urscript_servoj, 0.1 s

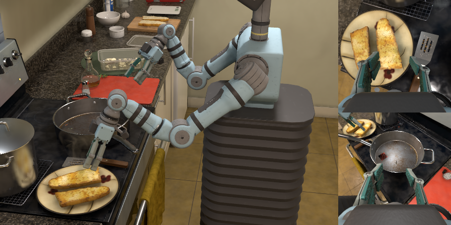R joints 42 -3 111 36 -111 -24, 504 -67 187, 49 58 -65, 78 -63 2, 58. L joints 46 20 80 5 -102 8, 553 389 79, 39 23 -89, 32 -94 -10, 75. Torso joints 382. Camera 67 1726 1025, 14 -87 -48, -99 -16 0
servoj([0.7381, -0.0446, 1.9294, 0.6281, -1.9434, -0.4232]) # right
rq_move(131) # right
servoj([0.8039, 0.3493, 1.3970, 0.0931, -1.7800, 0.1391]) # left
rq_move(95) # left
set_torso([0.382])

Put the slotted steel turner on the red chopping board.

servoj([0.8152, 0.2794, 1.4562, 0.0657, -1.8824, -0.0012]) # left
rq_move(165) # left
